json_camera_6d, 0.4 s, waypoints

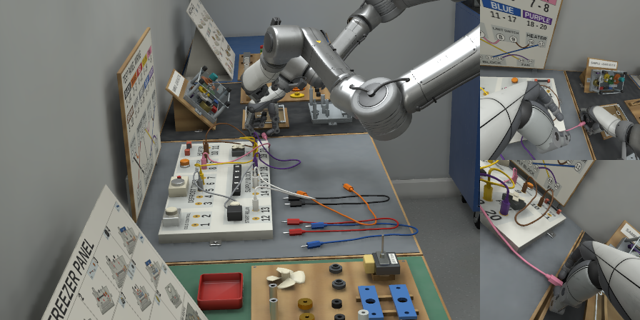R 69 -70 2310, 6 94 35, -99 10 -10, 5, tips 17 36 123, 18 68 124, 7 47 80, -11 43 71. L 69 -183 2079, 35 32 88, 90 -39 -21, 11, tips 15 -31 134, 16 -70 136, 7 -47 80, -11 -44 71. Base. Camera 734, -5 -94 -34
{"right": {"position": [0.069, -0.070, 2.310], "rotation": [0.129, 0.336, -0.933, -0.990, 0.096, -0.102], "gripper": 0.005, "thumb": [0.017, 0.036, 0.123], "index": [0.018, 0.068, 0.124], "middle": [0.007, 0.047, 0.080], "ring": [-0.011, 0.043, 0.071]}, "left": {"position": [0.069, -0.183, 2.079], "rotation": [-0.273, -0.864, 0.423, 0.896, -0.388, -0.215], "gripper": 0.011, "thumb": [0.015, -0.031, 0.134], "index": [0.016, -0.070, 0.136], "middle": [0.007, -0.047, 0.080], "ring": [-0.011, -0.044, 0.071]}, "base": [0.000, 0.000, 0.000]}

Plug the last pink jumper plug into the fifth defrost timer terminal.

{"right": {"position": [0.070, -0.069, 2.310], "rotation": [0.129, 0.336, -0.933, -0.990, 0.098, -0.102], "gripper": 0.000, "thumb": [0.018, 0.040, 0.123], "index": [0.018, 0.065, 0.123], "middle": [0.006, 0.047, 0.080], "ring": [-0.011, 0.043, 0.071]}, "left": {"position": [0.070, -0.183, 2.079], "rotation": [-0.273, -0.864, 0.423, 0.896, -0.388, -0.215], "gripper": 0.011, "thumb": [0.016, -0.031, 0.134], "index": [0.016, -0.069, 0.135], "middle": [0.007, -0.047, 0.080], "ring": [-0.011, -0.043, 0.071]}, "base": [0.000, 0.000, 0.000]}
